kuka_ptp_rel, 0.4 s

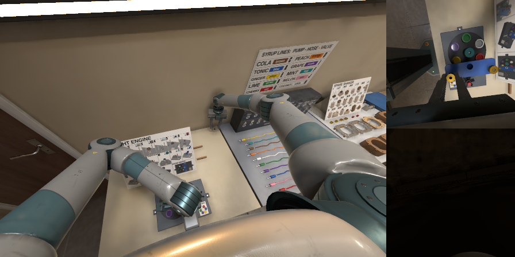R joints 70 34 -100 54 -92 62 -138, 711 -370 53, 0 0 -100, -34 -94 0, 48. L joints 62 1 -112 135 -125 95 47, 214 -30 147, -1 0 -100, 100 -2 -1, 26. Torso joints 940. Base. Camera 131 -24 811, 62 -18 -76, -28 -96 0

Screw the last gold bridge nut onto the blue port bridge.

L: PTP_REL {A1 -0.51, A2 0.48, A3 -0.77, A4 -0.66, A5 -1.08, A6 -0.63, A7 -0.68}
L: GRIP(16.5)
